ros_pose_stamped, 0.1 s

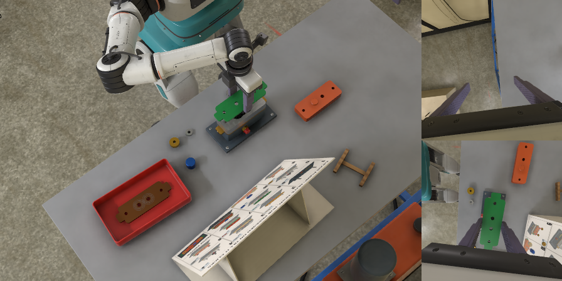R 435 -177 1062, 0 0 -100, 100 -5 0, 55. L 493 453 1059, 0 0 -100, 0 -100 0, 128. Base. Camera 1082 -727 2562, -36 24 -90, 65 76 -6
right_pose: {position: {x: 0.4353, y: -0.1768, z: 1.0615}, orientation: {x: 0.725, y: 0.689, z: 0.001, w: 0.001}}
right_gripper: {position: 0.0549}
left_pose: {position: {x: 0.4934, y: 0.4529, z: 1.0587}, orientation: {x: -1.000, y: 0.000, z: 0.000, w: 0.000}}
left_gripper: {position: 0.1280}
base: {forward: 0.0000, left: 0.0000, turn_left: 0.000}

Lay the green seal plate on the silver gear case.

right_pose: {position: {x: 0.4364, y: -0.1770, z: 1.0585}, orientation: {x: 0.725, y: 0.689, z: 0.001, w: 0.000}}
right_gripper: {position: 0.0449}
left_pose: {position: {x: 0.4934, y: 0.4530, z: 1.0587}, orientation: {x: -1.000, y: -0.001, z: 0.000, w: 0.000}}
